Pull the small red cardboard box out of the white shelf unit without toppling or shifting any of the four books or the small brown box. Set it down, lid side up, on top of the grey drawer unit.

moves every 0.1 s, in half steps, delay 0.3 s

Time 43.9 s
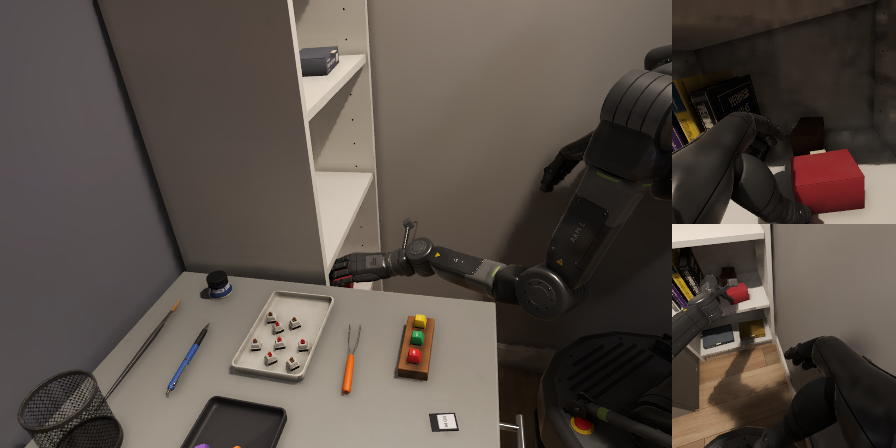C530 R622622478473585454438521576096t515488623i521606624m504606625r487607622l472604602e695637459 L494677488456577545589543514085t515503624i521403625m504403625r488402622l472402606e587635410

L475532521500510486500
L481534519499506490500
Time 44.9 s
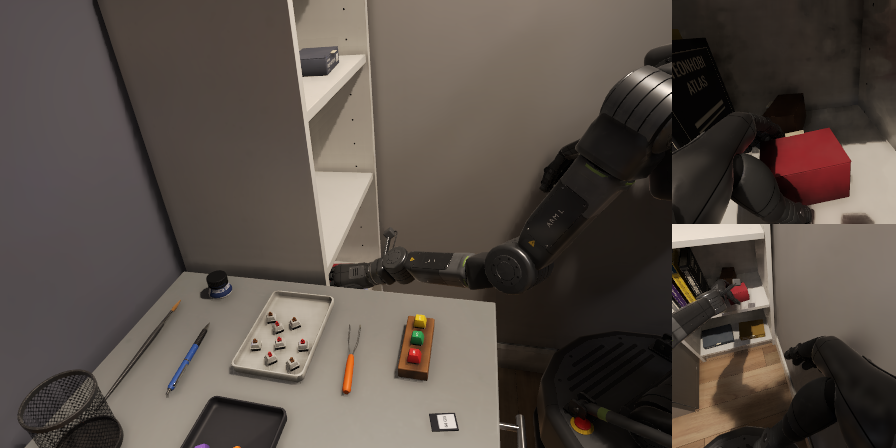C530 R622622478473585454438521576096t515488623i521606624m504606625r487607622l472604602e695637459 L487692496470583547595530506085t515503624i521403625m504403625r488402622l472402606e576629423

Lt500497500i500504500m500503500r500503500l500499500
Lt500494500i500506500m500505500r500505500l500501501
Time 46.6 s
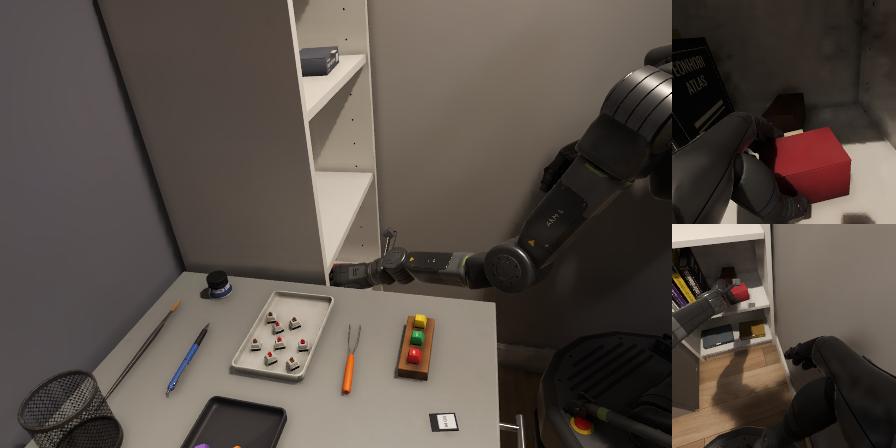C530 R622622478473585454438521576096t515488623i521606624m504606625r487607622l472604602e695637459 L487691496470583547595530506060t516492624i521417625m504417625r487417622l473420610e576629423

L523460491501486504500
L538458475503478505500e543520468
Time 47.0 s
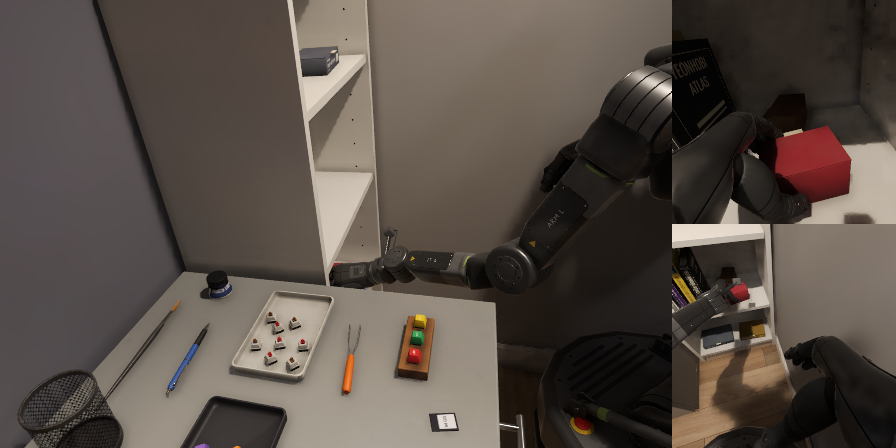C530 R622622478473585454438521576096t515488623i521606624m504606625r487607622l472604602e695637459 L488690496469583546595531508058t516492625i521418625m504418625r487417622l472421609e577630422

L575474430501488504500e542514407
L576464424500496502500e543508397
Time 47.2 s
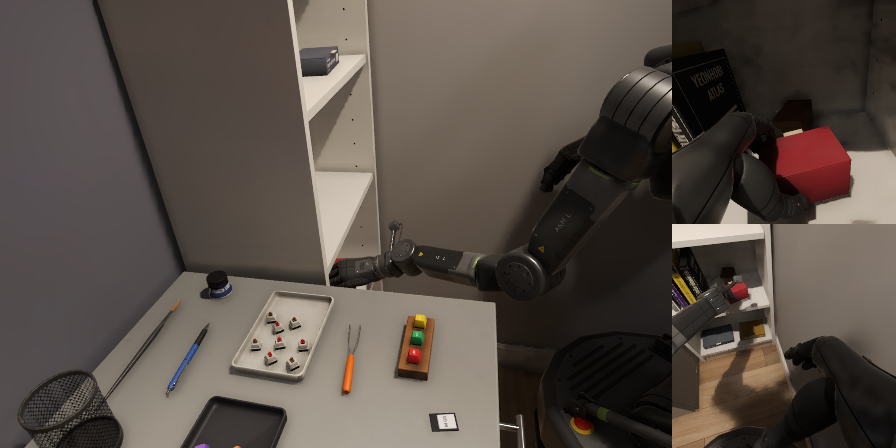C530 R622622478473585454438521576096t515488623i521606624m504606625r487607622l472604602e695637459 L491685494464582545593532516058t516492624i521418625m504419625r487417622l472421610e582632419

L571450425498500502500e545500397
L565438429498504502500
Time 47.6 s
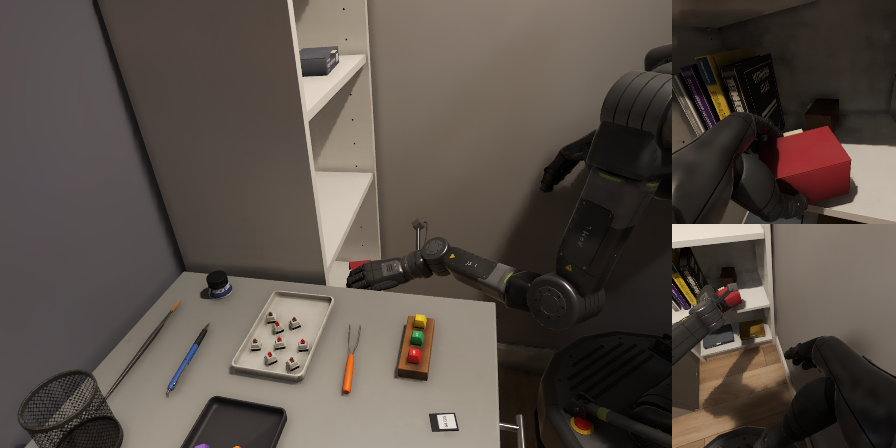C530 R622622478473585454438521576096t515488623i521606624m504606625r487607622l472604602e695637459 L505679480458581541590534526058t516492624i521418625m504419625r487417622l472421610e591635401

L535408442498488500500t499481498e525488453
L524402449498478498500e521496483
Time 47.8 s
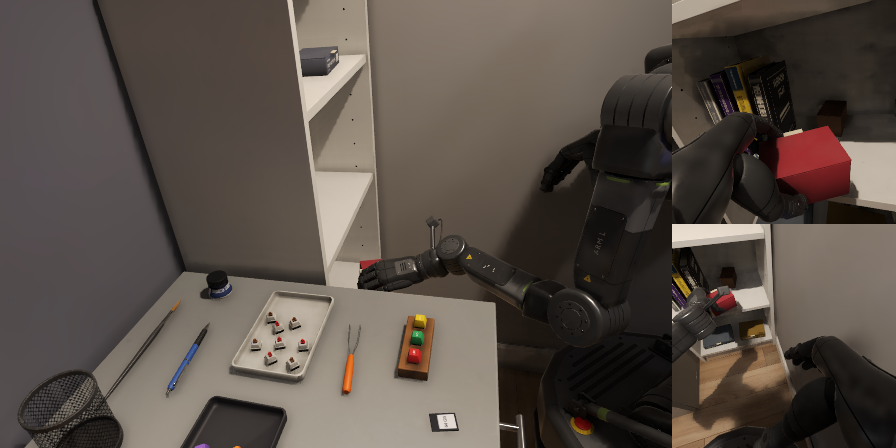C530 R622622478473585454438521576096t515488623i521606624m504606625r487607622l472604602e695637459 L512673472458581541590535525058t516492624i521418625m504419625r487417622l472421610e596635391

L513396455500470498500e514506512
L503398464500464498500e490508529
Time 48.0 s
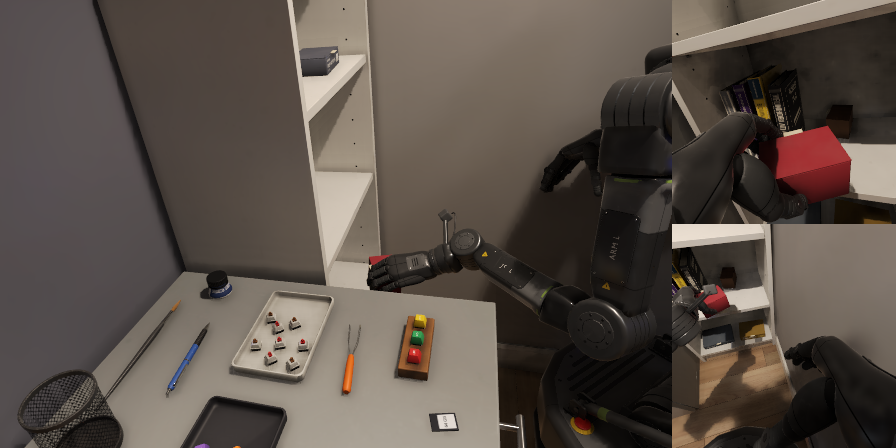C530 R622622478473585454438521576096t515488623i521606624m504606625r487607622l472604602e695637459 L517665465458581540590534526058t516492624i521418625m504419625r487417622l472421610e600633383

L497398467500462498500e466508540
L494398469500462498500e462510555
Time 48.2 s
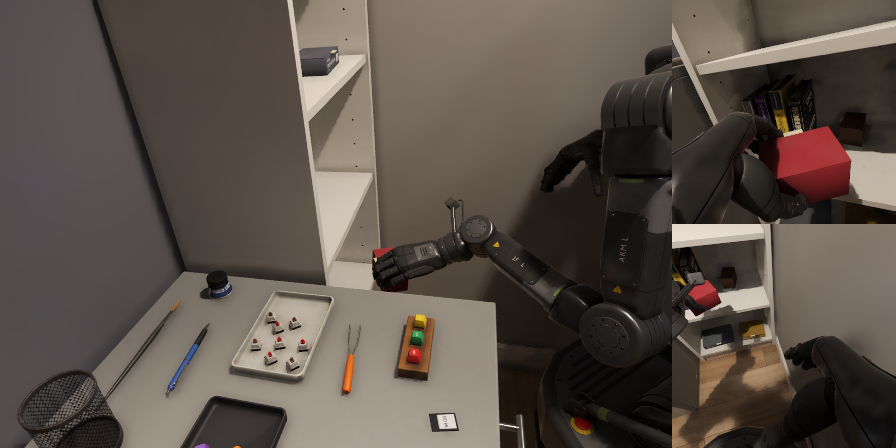C530 R622622478473585454438521576096t515488623i521606624m504606625r487607622l472604602e695637459 L520654459456582537589534532058t515492624i521419625m504419625r487417622l472421610e602632381

L495398467502462498500e465514572
L495402465502462498500e460510579
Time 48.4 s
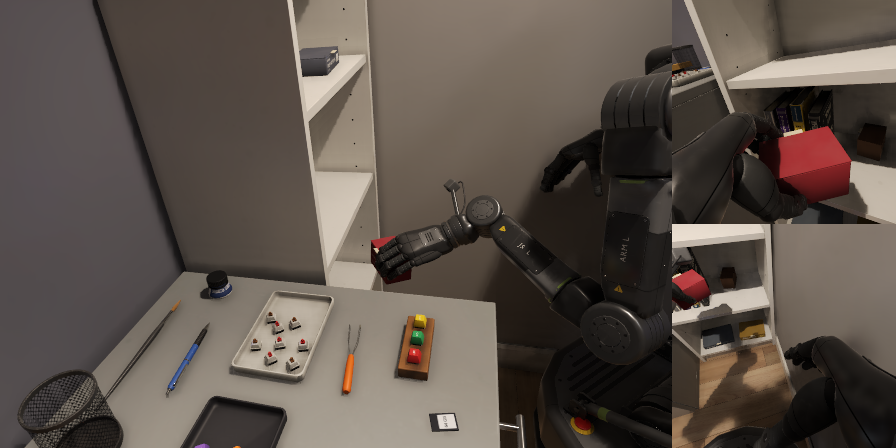C530 R622622478473585454438521576096t515488623i521606624m504606625r487607622l472604602e695637459 L521644455452582531584533543058t515492624i521419625m504419625r487417622l472421610e602633384

L494404459500460498500e461506587
L491408448500460498500e456498581
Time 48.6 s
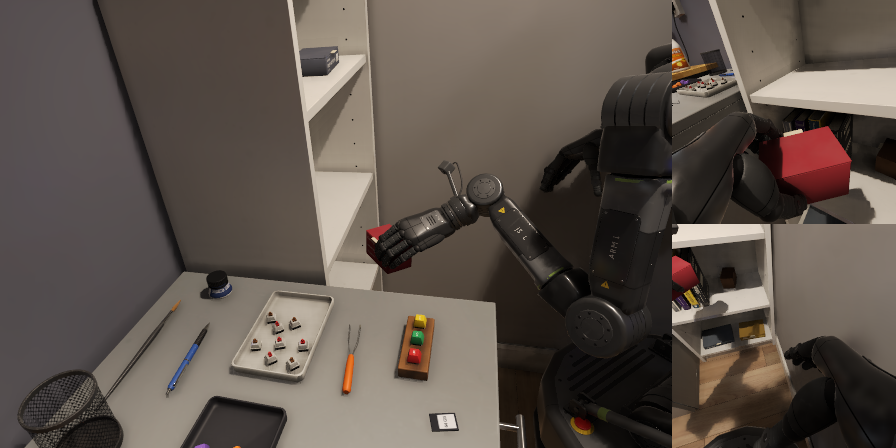C530 R622622478473585454438521576096t515488623i521606624m504606625r487607622l472604602e695636459 L520633451449582525578532554058t515492624i521419625m504419625r487417622l472421610e598634389

L489414436500462498500e461494575
L485428419500464498500e468492556
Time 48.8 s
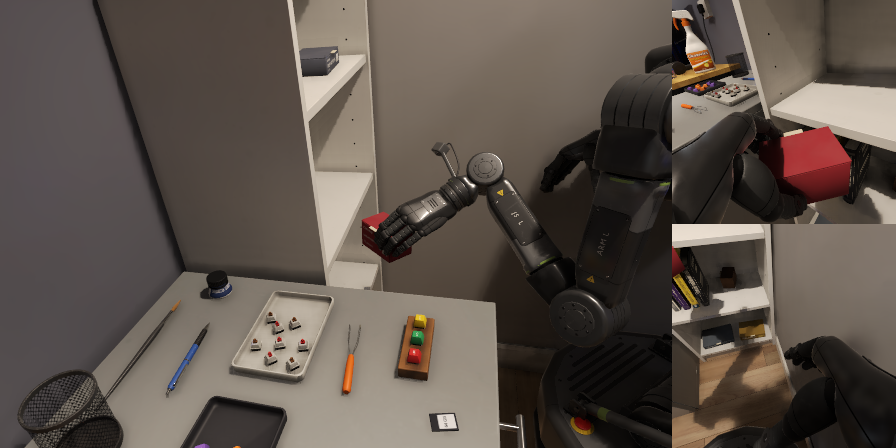C530 R622622478473585454438521576096t515488623i521606624m504606625r487607622l472604602e695637459 L519623447447582519570531565058t515492624i521419625m504419625r487417622l472421610e594635397

L485444405500466498500e480494542
L485464395500472500500e491498517
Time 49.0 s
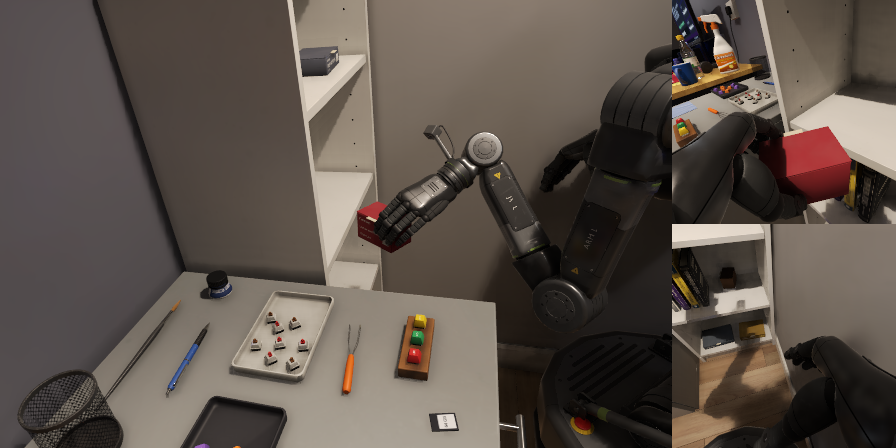C530 R622622478473585454438521576096t515488623i521606624m504606625r487607622l472604602e695637459 L518614442445583511560530574058t515492624i521419625m504419625r487417622l472421610e590635405

L485482391500476500500e496500487
L484494389500480500500e497500463
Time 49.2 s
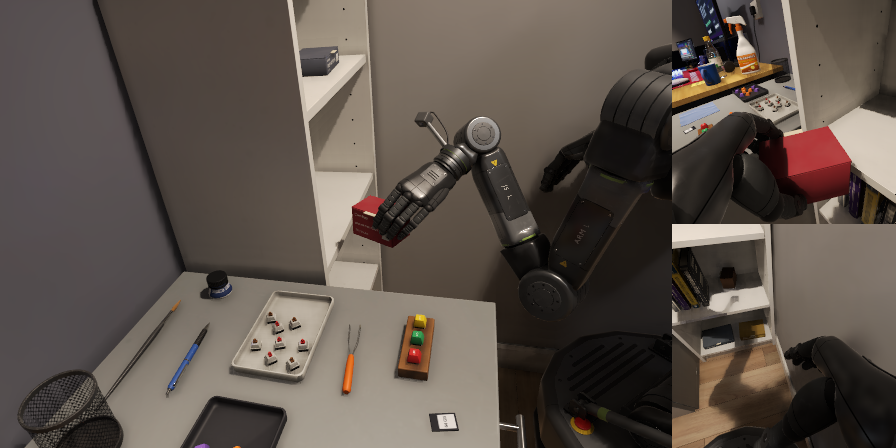C530 R622622478473585454438521576096t515488623i521606624m504606625r487607622l472604602e695637459 L517606433445583505551529581058t515492624i521419625m504419625r487417622l472421610e587634412

L483498391500482502500e507502467
L484510399500484502500e516506472
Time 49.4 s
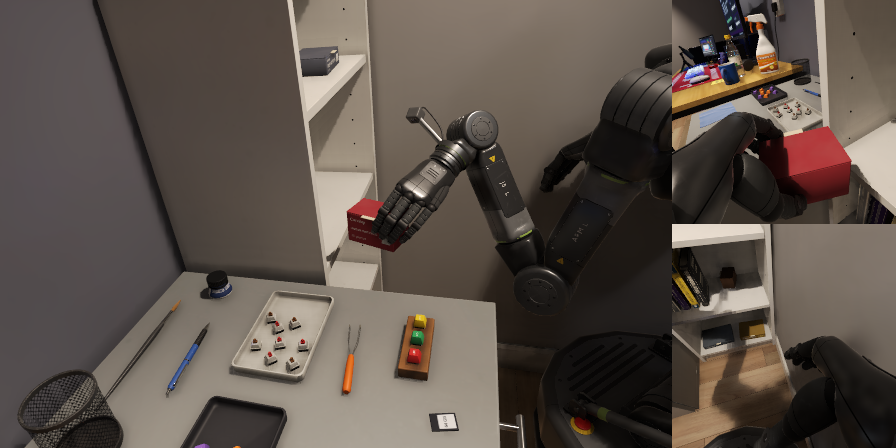C530 R622622478473585454438521576096t515488623i521606624m504606625r487607622l472604602e695637459 L515603422445584499542528586058t515492624i521419625m504419625r487417622l472421610e586634414

L489522411500488500500e524506471
L492534440498492500500e534508473
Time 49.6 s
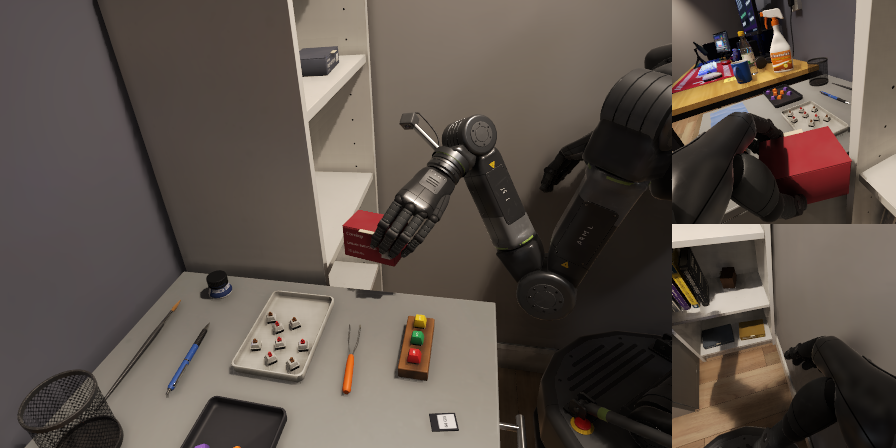C530 R622622478473585454438521576096t515488623i521606624m504606625r487607622l472604602e695637459 L513602410446584496536527589058t515492624i521419625m504419625r487417622l472421610e585634410

L496536469498494500500e539508481
L499526490
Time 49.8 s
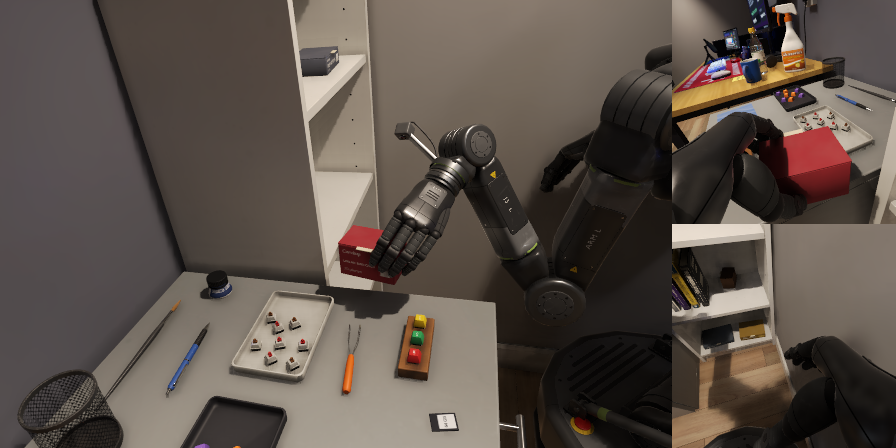C530 R622622478473585454438521576096t515488623i521606624m504606625r487607622l472604602e695637459 L512603399446584493531527591058t515492624i521419625m504419625r487417622l472421610e587634408

L500508498
hold
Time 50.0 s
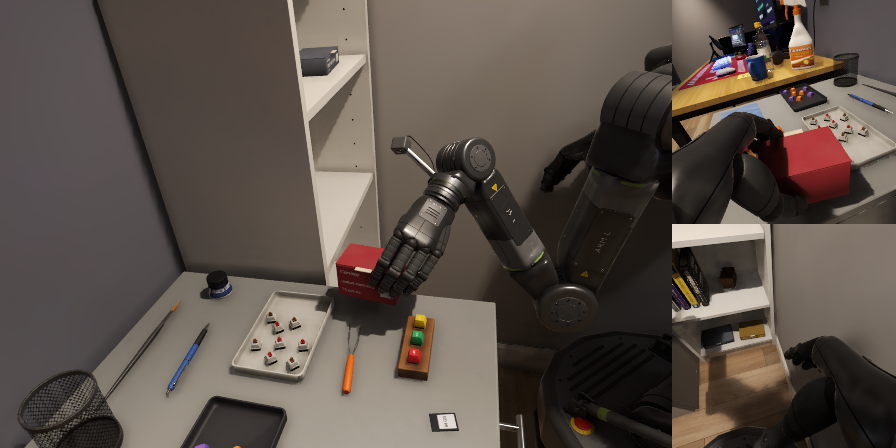C530 R622622478473585454438521576096t515488623i521606624m504606625r487607622l472604602e695637459 L511607392447584491528527592058t515492624i521419625m504419625r487417622l472421610e590635405

L500498500500500502500
hold
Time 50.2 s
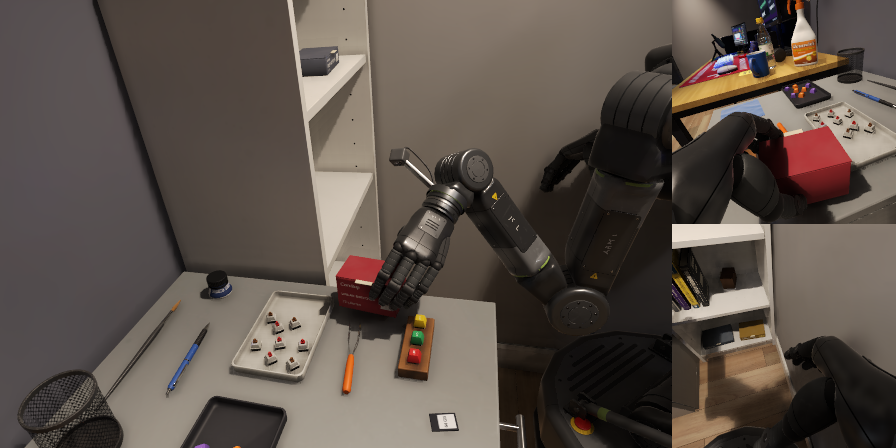C530 R622621478473585454438521576096t515488623i521606624m504606625r487607622l472604602e695637459 L510610391447584490527527592058t515492624i521419625m504419625r487417622l472421610e593636404

hold
L502504502502502500500
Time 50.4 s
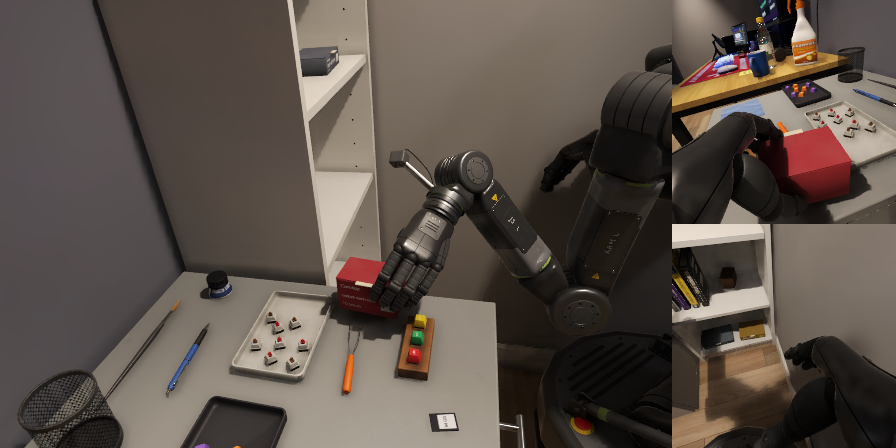C530 R622622478473585454438521576096t515488623i521606624m504606625r487607622l472604602e695637459 L510610391447584490527528592058t515492624i521419625m504419625r487417622l472421610e593636404

L500514502502502498500
L500518502502502498500
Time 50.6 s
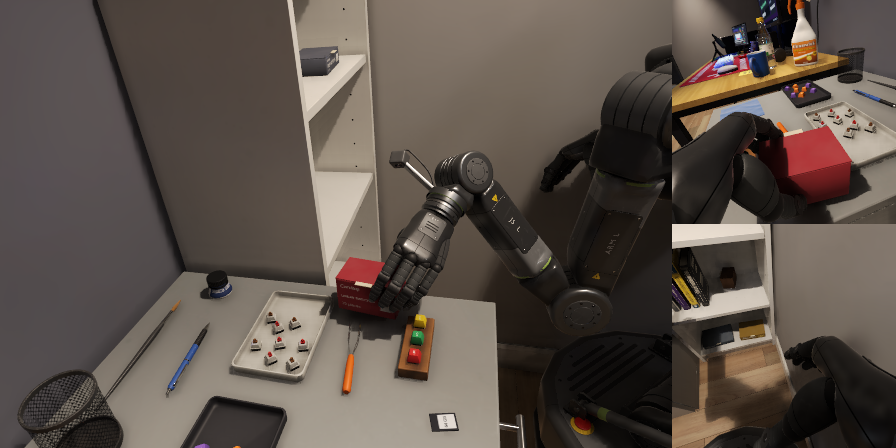C530 R622622478473585454438521576096t515488623i521606624m504606625r487607622l472604602e695637459 L510611390447584490527528592058t515492624i521419625m504419625r487417622l472421610e594636404

L500516500502502498500
L502510500
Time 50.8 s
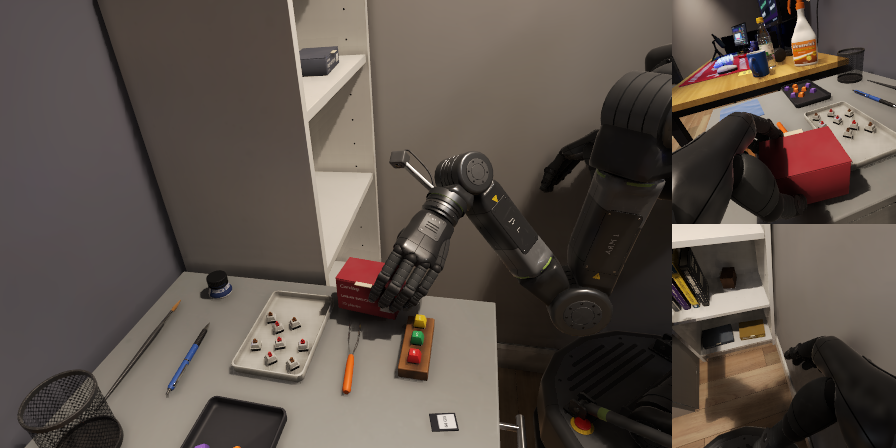C530 R622622478473585454438521576096t515488623i521606624m504606625r487607622l472604602e695637459 L510611391446584491527527592058t515492624i521419625m504419625r487417622l472421610e594636404

L502502500500502500500
hold
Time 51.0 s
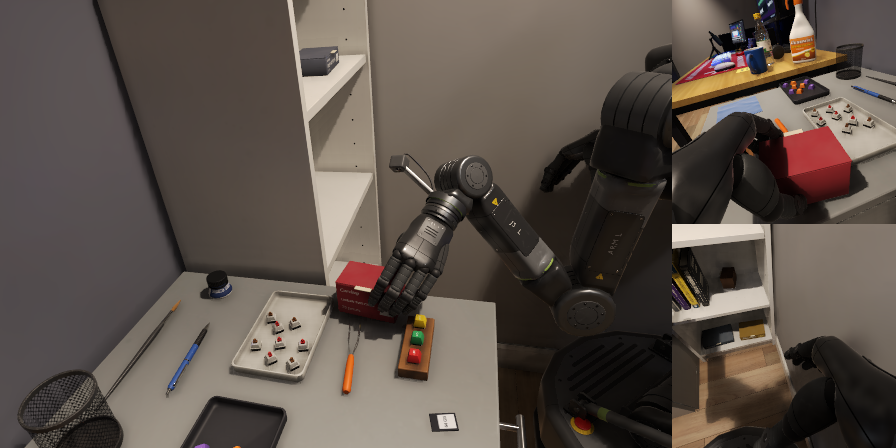C530 R622622478473585454438521576096t515488623i521606624m504606625r487607622l472604602e695637459 L510613391447584492528526592058t515492624i521419625m504419625r487417622l472421610e596636404

hold
Lt501486499i499507500m500504500
